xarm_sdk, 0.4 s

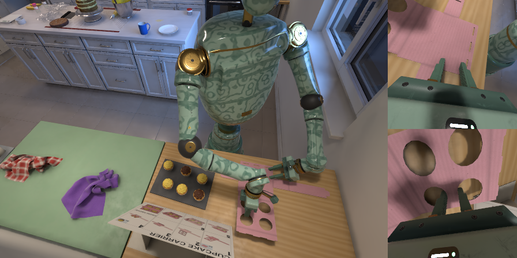R 501 -187 39, 26 -20 -94, 76 -56 33, 27. L 393 35 18, -36 -62 -70, -86 51 0, 36. Base. Camera 639 -462 940, -58 21 -79, 39 92 -4
right.set_servo_cartesian([501.3, -186.7, 38.7, 160.9, 0.1, 53.7])
right.set_gripper_position(206)
left.set_servo_cartesian([392.7, 35.2, 17.6, -179.6, -45.8, -120.8])
left.set_gripper_position(275)
base.move(0.0, 0.0, 0.0)

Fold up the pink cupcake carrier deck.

right.set_servo_cartesian([482.3, -173.5, 73.0, 134.7, 0.2, 54.1])
right.set_gripper_position(131)
left.set_servo_cartesian([390.9, 36.7, 10.2, -179.8, -45.1, -120.7])
left.set_gripper_position(276)
